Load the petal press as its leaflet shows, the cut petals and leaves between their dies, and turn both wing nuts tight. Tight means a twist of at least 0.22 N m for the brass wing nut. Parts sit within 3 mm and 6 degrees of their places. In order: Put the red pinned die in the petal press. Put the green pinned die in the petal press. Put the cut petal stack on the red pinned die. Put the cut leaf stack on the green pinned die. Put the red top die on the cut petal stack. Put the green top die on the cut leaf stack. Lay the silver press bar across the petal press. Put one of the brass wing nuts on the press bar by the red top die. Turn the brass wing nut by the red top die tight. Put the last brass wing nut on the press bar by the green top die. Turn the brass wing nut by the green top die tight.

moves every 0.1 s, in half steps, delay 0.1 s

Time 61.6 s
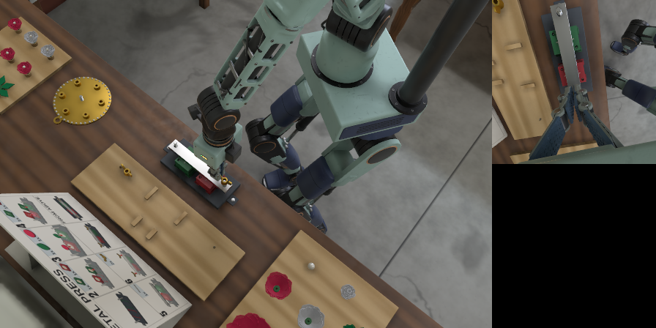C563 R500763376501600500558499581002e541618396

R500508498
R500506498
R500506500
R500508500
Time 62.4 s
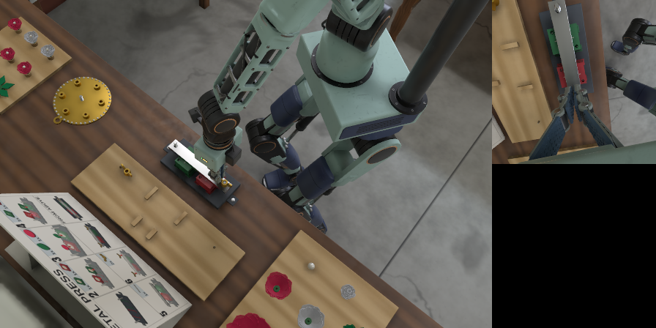C563 R500766375500600500558500581002e539619394

hold
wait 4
R500502498500502500500
R502502500500516500500
R503502503500532500500
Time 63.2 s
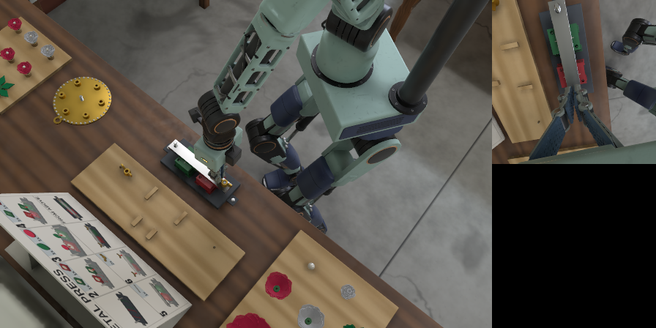C563 R500766375501600500559499581002e540619394

R505502503500538500500
R505500503500538500500
R505500503500540500500
R505502503500540500500
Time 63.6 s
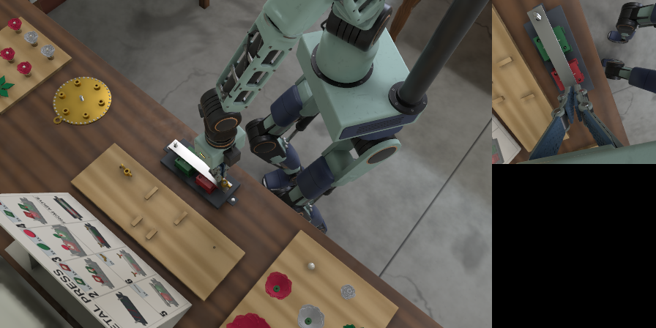C563 R501766376501600500577500564002e541619393

R505500503500540500500
R506500501500536500514
R502500500500522500508
hold
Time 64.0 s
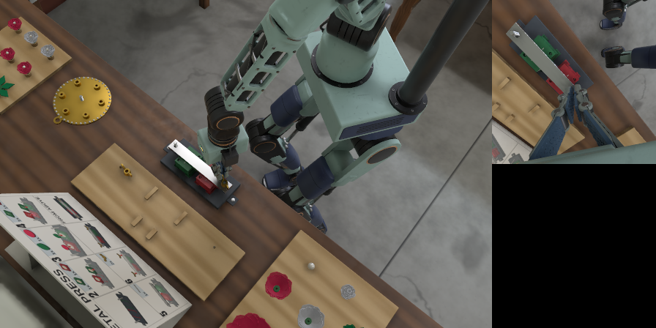C563 R503766377500600500592500538006e544619391

R500500500
R500502502
R496504518
R494506534
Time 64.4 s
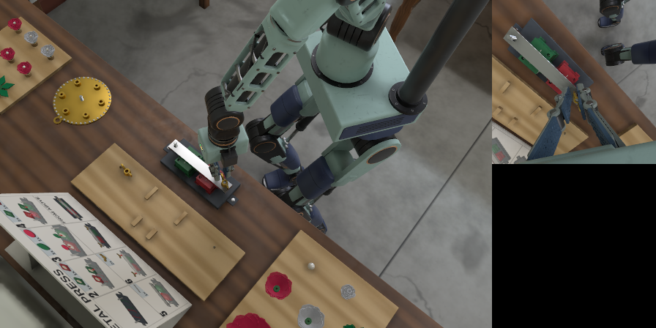C563 R503766377500600500593500536014e544619391

R517504533
R545500519500500500486
R559500483
R555500451
